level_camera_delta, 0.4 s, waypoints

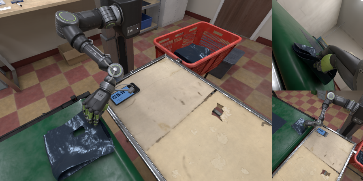R -167 468 222, -32 86 -40, -33 -50 -80, 3, tips 15 41 112, 25 60 112, 6 60 114, -11 58 112, -28 57 99. Camera 547, -1 78 63, 100 1 0

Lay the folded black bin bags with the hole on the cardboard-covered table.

R555459503500500500497t508538478i496479491m500487495r500492497l500497500
